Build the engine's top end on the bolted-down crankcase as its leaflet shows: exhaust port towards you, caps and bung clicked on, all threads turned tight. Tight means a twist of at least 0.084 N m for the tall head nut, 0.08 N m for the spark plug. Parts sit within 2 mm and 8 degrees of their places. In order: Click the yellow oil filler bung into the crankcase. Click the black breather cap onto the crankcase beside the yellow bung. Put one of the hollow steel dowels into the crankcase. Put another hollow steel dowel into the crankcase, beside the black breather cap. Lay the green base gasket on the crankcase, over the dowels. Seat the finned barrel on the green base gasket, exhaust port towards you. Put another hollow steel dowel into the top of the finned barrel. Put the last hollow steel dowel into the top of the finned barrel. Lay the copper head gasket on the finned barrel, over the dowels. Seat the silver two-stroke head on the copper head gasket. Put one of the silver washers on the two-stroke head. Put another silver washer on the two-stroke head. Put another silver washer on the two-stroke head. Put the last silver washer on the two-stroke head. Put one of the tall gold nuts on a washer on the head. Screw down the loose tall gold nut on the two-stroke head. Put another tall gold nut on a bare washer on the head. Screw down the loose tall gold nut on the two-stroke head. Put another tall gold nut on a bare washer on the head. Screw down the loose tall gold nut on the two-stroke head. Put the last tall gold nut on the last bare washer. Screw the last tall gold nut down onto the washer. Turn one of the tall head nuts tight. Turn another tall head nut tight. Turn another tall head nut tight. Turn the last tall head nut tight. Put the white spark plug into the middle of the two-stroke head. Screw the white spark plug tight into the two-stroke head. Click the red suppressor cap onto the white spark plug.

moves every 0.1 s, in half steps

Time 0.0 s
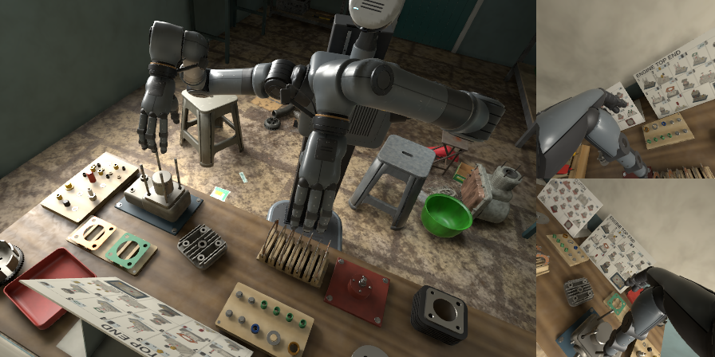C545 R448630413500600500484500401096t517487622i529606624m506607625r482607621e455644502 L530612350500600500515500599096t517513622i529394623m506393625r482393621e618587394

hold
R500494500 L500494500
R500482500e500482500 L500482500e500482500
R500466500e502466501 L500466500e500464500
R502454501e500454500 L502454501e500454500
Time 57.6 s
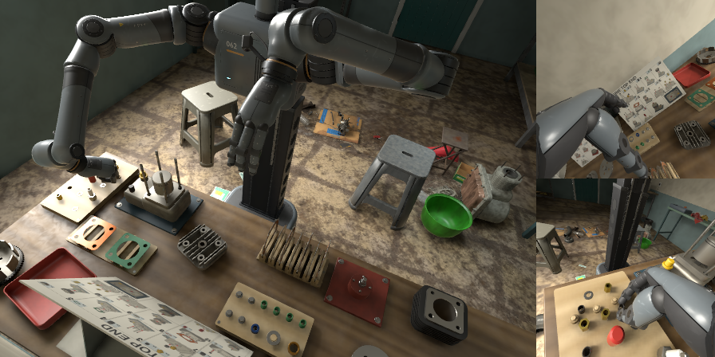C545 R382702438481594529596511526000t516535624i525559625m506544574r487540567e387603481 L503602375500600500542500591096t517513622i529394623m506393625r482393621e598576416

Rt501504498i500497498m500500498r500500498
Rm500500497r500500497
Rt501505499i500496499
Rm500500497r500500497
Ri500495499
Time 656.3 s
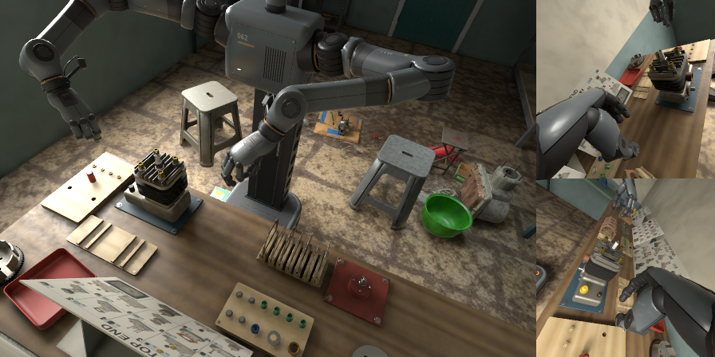C545 R387650429499600500571501430010t516528623i525565625m506544575r487540567e388586526 L498645396500600500586500552047t517485624i526422625m506422625r487460566e607585429

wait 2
Rt500495501i501506501m500500504
Rt500483502i502519502m500505522
Rt500469501i503529501m500529543
Rt501468499i503534497m500552543
Rt501474497m500553527
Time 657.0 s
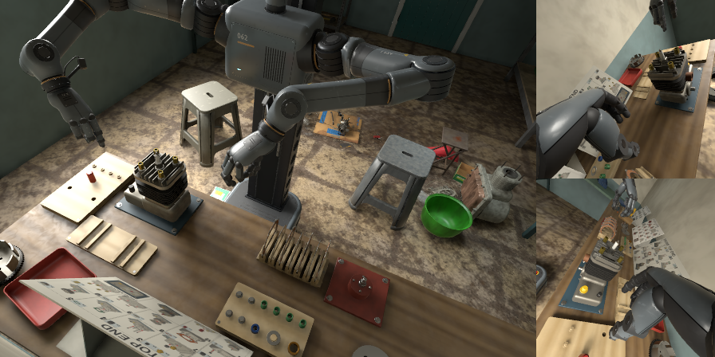C545 R387650429499600500571501430063t516501625i528594627m506568617r487540567e388586526 L498645396500600500586500552047t517485624i526422625m506422625r487460566e607585429

Rm500538508
Rm500518500
Rm500508499
Ri500501500
R499502502t500502501i499494501m500497500
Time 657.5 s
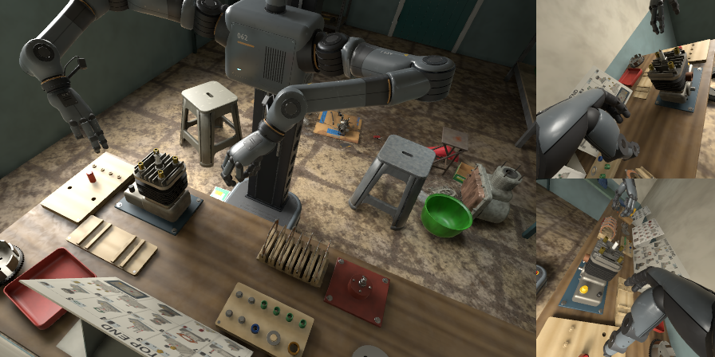C545 R387650429499600500571501430096t517488622i529606624m506606625r487540567e388586526 L498645396500600500586500552047t517485624i526422625m506422625r487460566e607585429

R495512502500502500500t500508502i499489501m500491500
R485528505500508500500t500513502i499489501m500488500
R473554509498516499500t500516501i499492499m500488500
R463580513498522499500i499492499m500488500
R453598516500526500500t500510499i499490499m500488500
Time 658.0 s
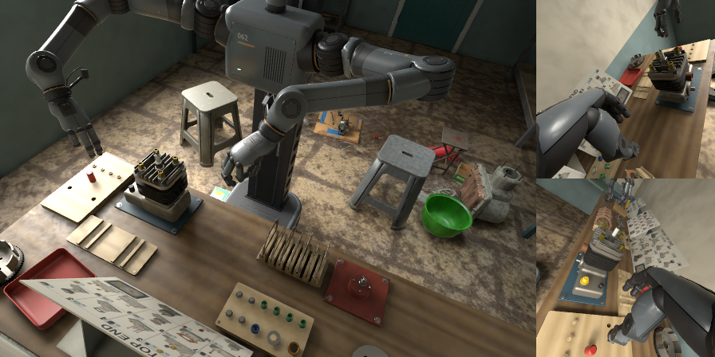C545 R382662431500600500563500423070t517504624i528591625m506592625r487540567e388589527 L498645396500600500586500552047t517485624i526422625m506422625r487460566e607585429

R448606516500528500500t500511500i499489500m500488500
R452600518500528500500t499513500i499488500m500488500e497532497
R457590515498526499500t500512500i499488500m500488500
R470562510497518501500t500509500i499490500m500490500
R482538508499510502500t500502500i500495500m500495500
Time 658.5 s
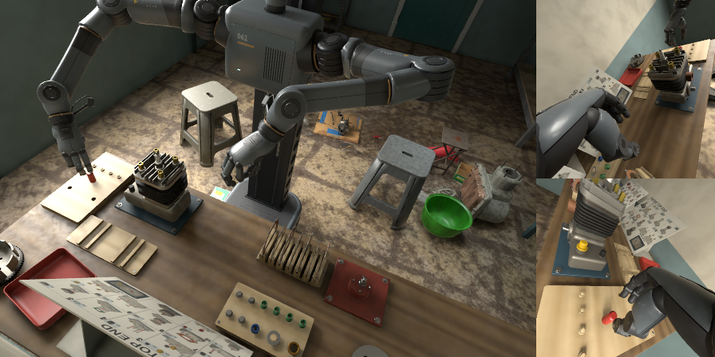C545 R370686435500600500544500410036t517520624i526573625m506573625r487540567e387599526 L498645396500600500586500552047t517485624i526422625m506422625r487460566e607585429

R492518503t500502500i500497500m500497500
R498504499500502500500t500499500i500499500m500499500
Rt500508498i500495499m500495499r500500499
Rt500502500i500499500m500499500r500500501
R501502503t500507499i500497499m500497499r500500499
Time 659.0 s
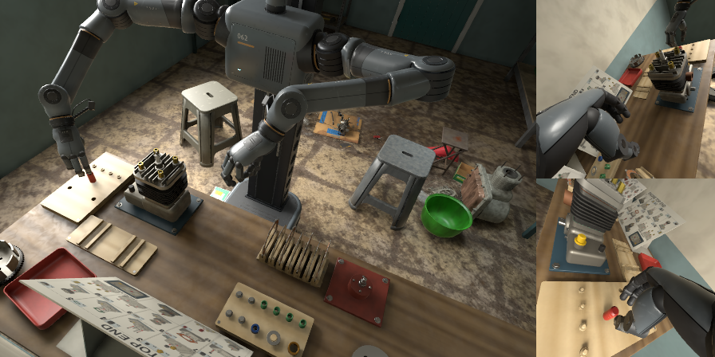C545 R369688436500600500542500409026t517525623i525568624m506568624r487540566e387600526 L498645395500600500586500552047t517485624i526422625m506422625r487460566e607585429

R503510503t500499501i500502501m500502501r500500501
R507520505
R507528503499500502500
R506530502i500501500m500501500
R501528503t500499500
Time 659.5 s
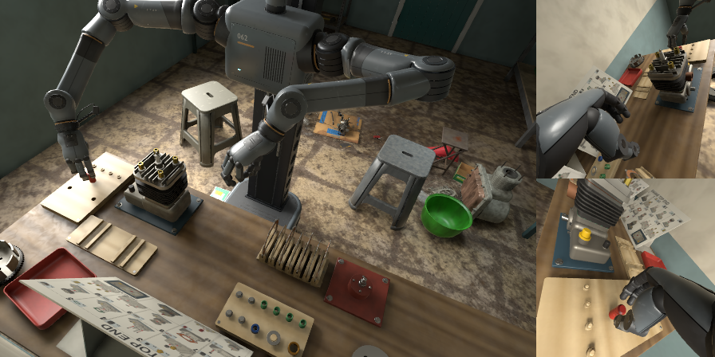C545 R370693436499600500542500409029t517524624i526570625m506570625r487540567e387602526 L498645396500600500586500552047t517485624i526422625m506422625r487460566e607585429

R500522500
R500512500
hold
hold
hold
Rt500506500i499494500m500495500
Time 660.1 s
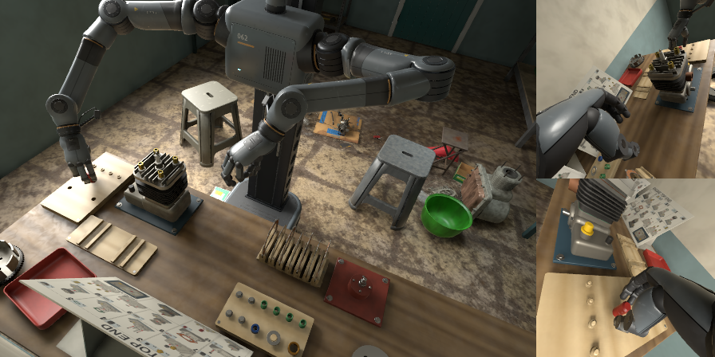C545 R370697437499600500542500409030t517523624i526570625m506570625r487540567e387604525 L498645396500600500586500552047t517485624i526422625m506422625r487460566e607585429

hold
Ri499494500m500495500
Rt500505500i499494500m500494500
Rt500504500i499494500m500494500
Rt500504500i499494500m500494500
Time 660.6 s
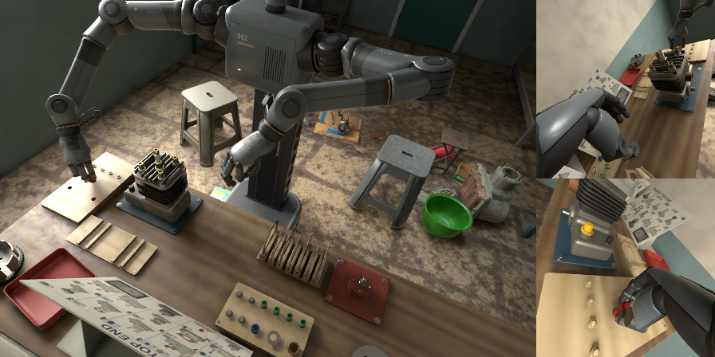C545 R370697437499600500542500409014t517530624i525561625m506561625r487540567e387604525 L498645396500600500586500552047t517485624i526422625m506422625r487460566e607585429

Rt500499500i500499500m500494500
Rt501509497i500495498m500496498r500500499
Rt502519494i499491496m500494496r500500497
Rt502520494
Rt501517495m500494497r500500497
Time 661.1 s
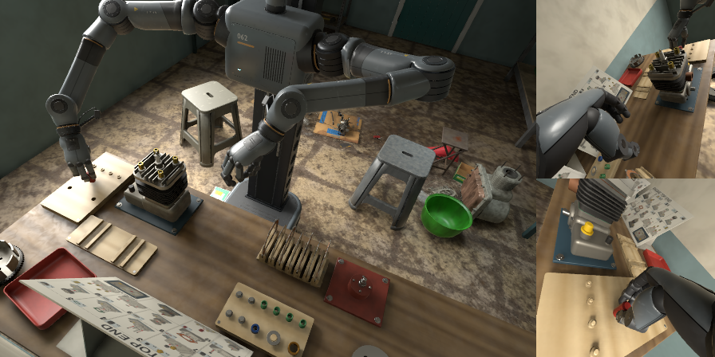C545 R370697437499600500542500409010t517533623i525560625m506560624r487540564e387604525 L498645396500600500586500552047t517485624i526422625m506422625r487460566e607585429

Ri499491497m500493497r500500497
Rr500500497
Rr500500497
hold
R502492501r500500497
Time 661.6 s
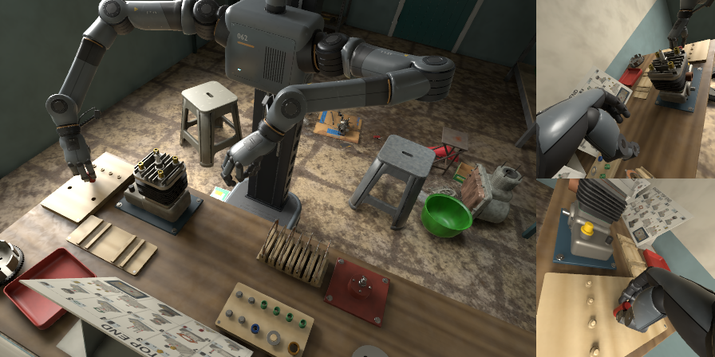C545 R370697437499600500542500409010t517533623i525560625m506560624r487540560e387604525 L498645396500600500586500552047t517485624i526422625m506422625r487460566e607585429

R502478501
R504458500
R512436496r500501498
R520412493
R529394492t502517494i499490497r500501499
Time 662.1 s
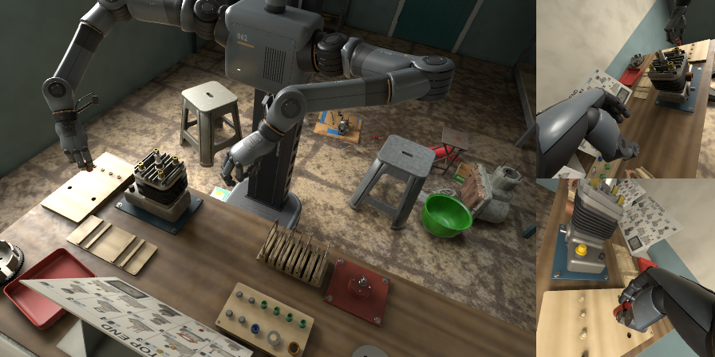C545 R373683436499600500542500409010t517533623i525560625m506560624r487541557e387596529 L498645396500600500586500552047t517485624i526422625m506422625r487460566e607585429

R539384488t502519493i499489496m500492496r500502499
R549388485t502521492i499488496m500490496
R561402481t502522492i499487496
R578420477
R595436473i499487495
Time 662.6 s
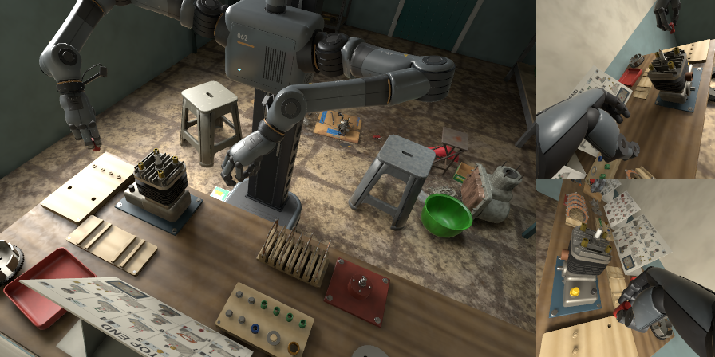C545 R391654430499600500541500409010t516533623i525560625m506560624r486543556e389584534 L498645396500600500586500552047t517485624i526422625m506422625r487460566e607585429

R608446468
R615454466e506472468
R617456465
R617456467
R614458468503500499500
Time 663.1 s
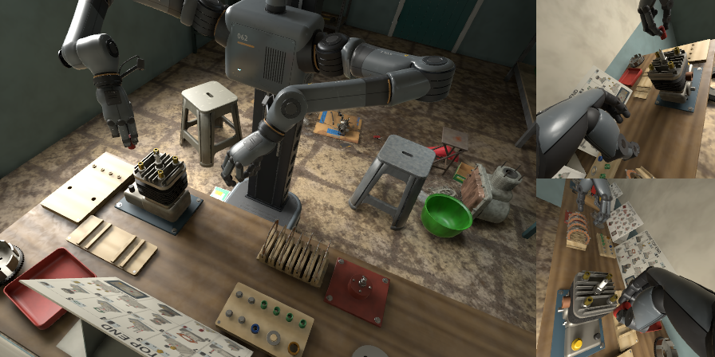C545 R422641420499600500541500409009t516533623i525559625m506560624r486543556e391577526 L498645396500600500586500552047t517485624i526422625m506422625r487460566e607585429

R597464472
R575474478
R548490487t503519493i499489496m500491496
R522508494t503515495i499491497m500493497
R504514500
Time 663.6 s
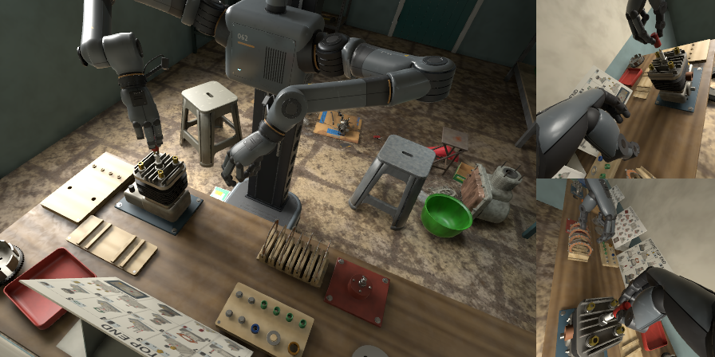C545 R437638415499600501541501409010t517533623i525560625m506560624r486543556e393573516 L499645395500600500586500552047t517485624i526422625m506422625r487460566e607585429

R499508502t502515495
hold
hold
hold
R502506501
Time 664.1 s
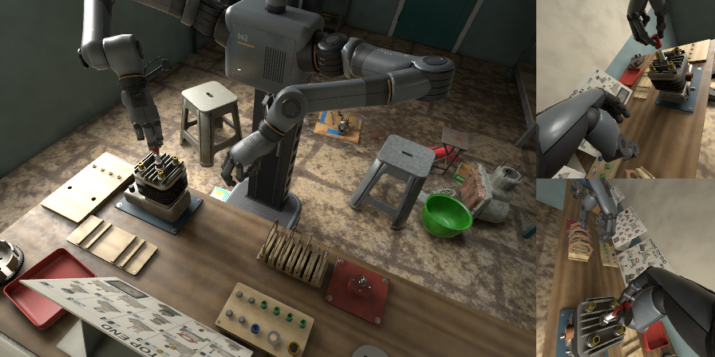C545 R437639416500600501541501409010t517533623i525560625m506560624r486543556e393573516 L498645396500600500586500552047t517485624i526422625m506422625r487460566e607585429

R502512501
R502512501
R502510501
hold
R500502500
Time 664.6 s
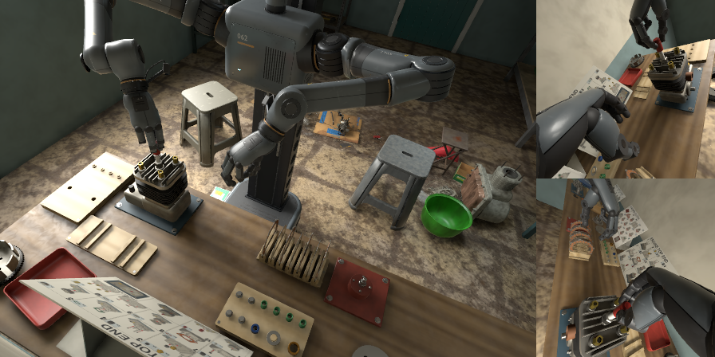C545 R437642416500600501541501409010t517533623i525560625m506560624r486543556e393574515 L498645396500600500586500552047t517485624i526422625m506422625r487460566e607585429

hold
hold
R500506500
R500514500
R500520500
R500522500
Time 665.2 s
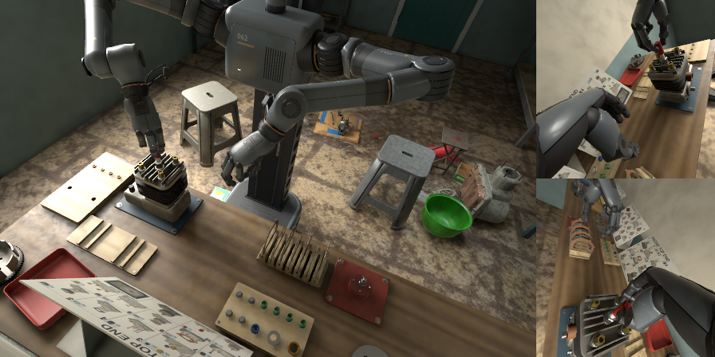C545 R437644416499600501541501409010t517533623i525560625m506560624r486543556e393574514 L498645396500600500586500552047t517485624i526422625m506422625r487460566e607585429

R500522500
R500520500
R501520503t501516495i499490497
R499526502t501519493i499489496m500492496
R501522498t502521493i499488496m500491496
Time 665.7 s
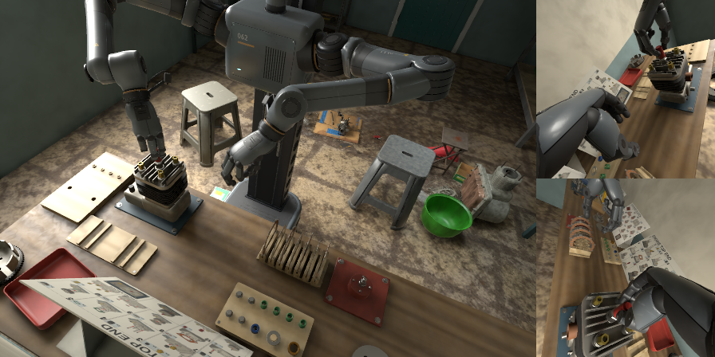C545 R437648416500600500541500409009t516532623i525558624m506559624r486543556e393576513 L498645396500600500586500552047t517485624i526422625m506422625r487460566e607585429

Rt503522492m500491496
R502514501 L501500498
Rt503523492
hold
R502510501
R502504501
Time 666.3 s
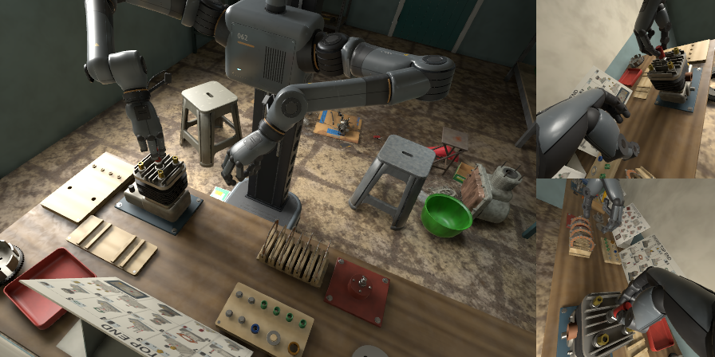C545 R437648416499600500541500409009t516533623i524558625m506559624r486543556e393576513 L498645396500600500586500551047t517485624i526422625m506422625r487460566e607585430

R502500501
R502496501
hold
R500496500t503520493i499490496m500492497 L500500500
Rt503521492i499489496m500491496
Rt503523492
Rt502517494i499491497m500493497
Rt501506498i500497499m500498499
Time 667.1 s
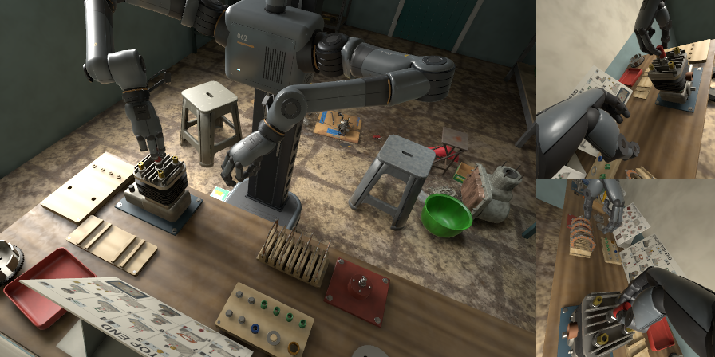C545 R437648416500600501541501409010t516533623i525559625m506559624r486543556e393576514 L498645395500600500586500552047t517485624i526422625m506422625r487460566e607585430

Rt500499500i500501500m500501500
Rt500499500i500501500m500502500
Rt500499500i500502500m500502500
R502498501t500499500i500502500m500502500
Rt500496500i501507500m500506500r500499502
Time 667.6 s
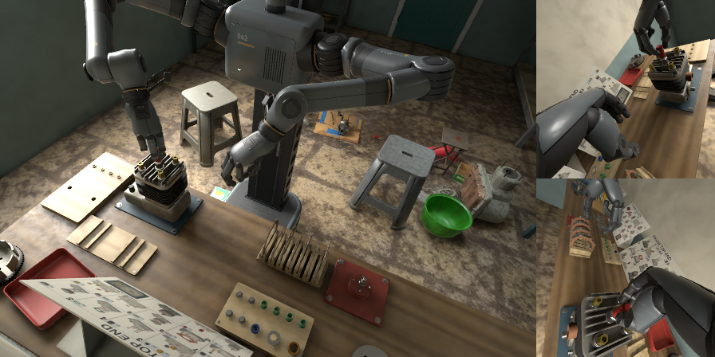C545 R437647416500600501541501409016t516529624i525562625m506562624r486543556e393576514 L498645395500600500586500552047t517485624i526422625m506422625r487460566e607585429

Rt501492500i501509500m500508500r500499505
Rr500499505
Rt500497500r500499505
Rr500499505
Rt500501500r500499504
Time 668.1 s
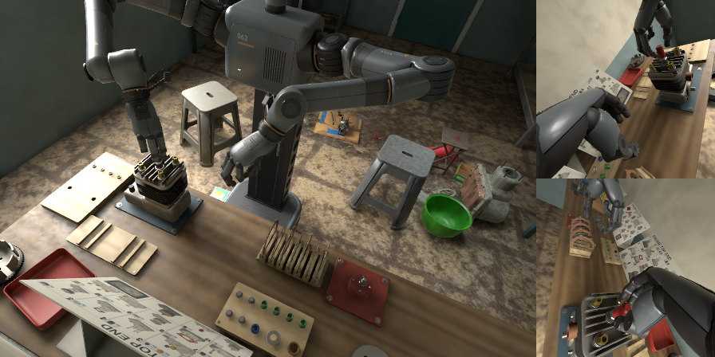C545 R437647416500600501541501409031t517523624i526570625m506570625r487541563e393576514 L498645395500600500586500552047t517485624i526422625m506422625r487460566e607585429

Rr500499503
hold
R500498500r500500501
R500490500
R500478500
R499458502
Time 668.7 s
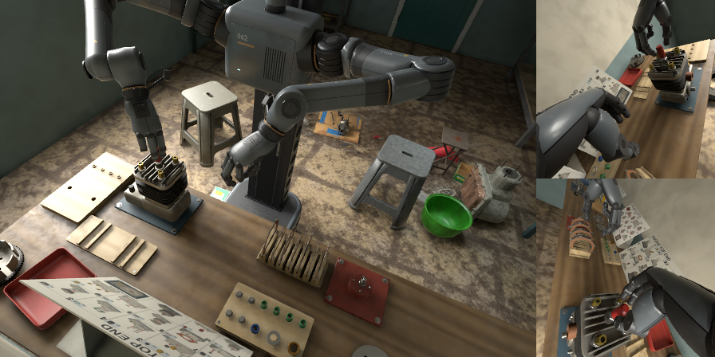C545 R437646416500600501541501409030t517523624i526570625m506570625r487540566e393575514 L498645395500600500586500552047t517485624i526422625m506422625r487460566e607585429

R500440500
R502434501e506476511
R502436501
R500452500
R498470499
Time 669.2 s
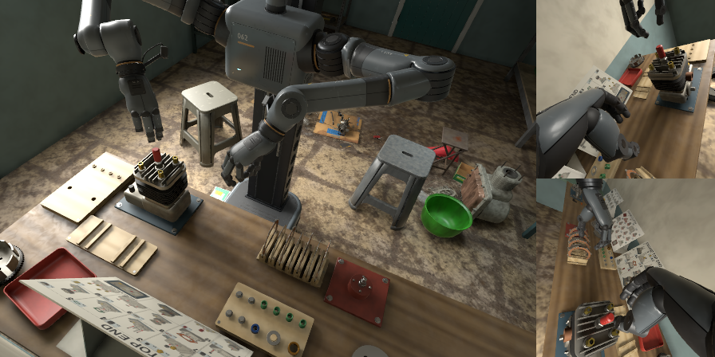C545 R437629416500600501541501409030t517523624i526570625m506570625r487540566e394570517 L498645395500600500586500552047t517485624i526422625m506422625r487460566e607585429

R498486499
R500496500
hold
hold
hold
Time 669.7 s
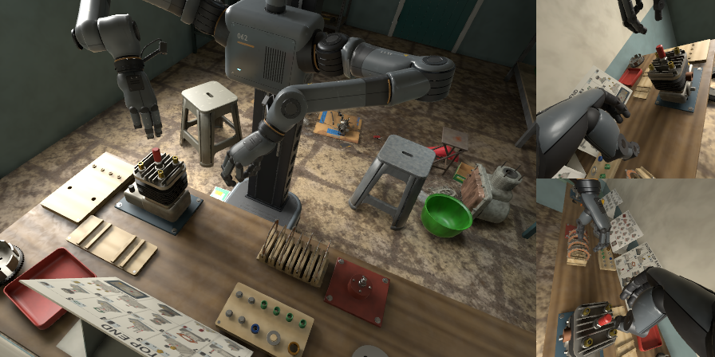C545 R437628416500600501541501409030t517523624i526570625m506570625r487540566e394570517 L498645395500600500586500552047t517485624i526422625m506422625r487460566e607585429

hold
hold
hold
hold
hold
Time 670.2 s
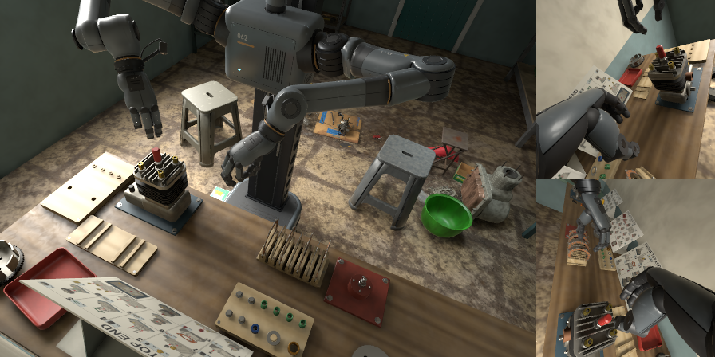C545 R437628416500600501541501409030t517523624i526570625m506570625r487540566e394570517 L498645395500600500586500552047t517485624i526422625m506422625r487460566e607585429

done
